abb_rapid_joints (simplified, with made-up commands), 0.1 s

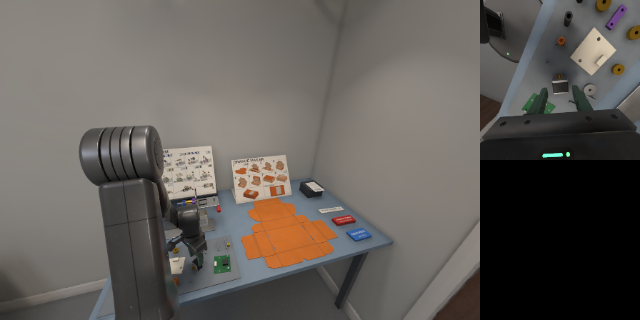R joints 23 32 111 0 38 -124, 371 -201 62, 0 0 -100, 98 19 0, 49. Torso joints 416. Camera -98 -59 707, 71 -58 -40, -63 -78 0
MoveAbsJ [22.7,31.9,110.6,0.1,37.6,-123.8], v10, fine, tool0;
g_MoveTo 48.8;
Set_torso [416.3];

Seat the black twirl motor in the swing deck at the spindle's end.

MoveAbsJ [22.7,34.3,111.0,0.1,34.8,-123.8], v100, fine, tool0;
